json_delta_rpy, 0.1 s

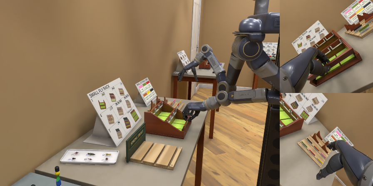R 422 -321 218, 0 0 -100, 96 27 0, 96, tips 15 -12 123, 21 106 124, 4 106 125, -13 107 122, -28 104 102. L 343 59 76, 38 -5 -92, -92 2 -39, 3, tips 14 -37 124, 23 -55 125, 5 -54 125, -10 -43 56, -22 -41 51. Base. Camera 112 1344 576, 37 -89 -26, -93 -38 0

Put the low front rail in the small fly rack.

{"right": {"position": {"x": -0.1, "y": -0.4, "z": -0.1}}, "left": {"position": {"x": 0.0, "y": -0.5, "z": -1.3}, "rotation": {"roll": 0.7, "pitch": 0.2, "yaw": -0.3}, "grip": 0.00}}
